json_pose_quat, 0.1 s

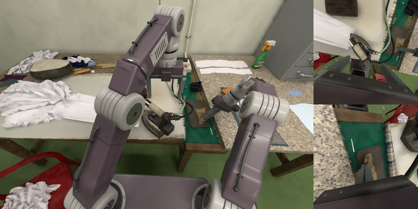R 483 -270 0, -2 47 -88, -4 88 47, 2. L 407 -14 231, 0 0 -100, 0 -100 0, 110. Camera 22 2 585, 68 3 -73, 4 -100 0
{"right": {"position": [0.483, -0.270, 0.000], "rotation": [0.005, 0.020, -0.970, -0.241], "gripper": 0.002}, "left": {"position": [0.407, -0.014, 0.231], "rotation": [0.000, -1.000, 0.000, 0.001], "gripper": 0.110}}

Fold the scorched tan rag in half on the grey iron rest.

{"right": {"rotation": [0.004, 0.020, -0.970, -0.241], "gripper": 0.017}, "left": {"rotation": [0.000, -1.000, 0.000, 0.000]}}
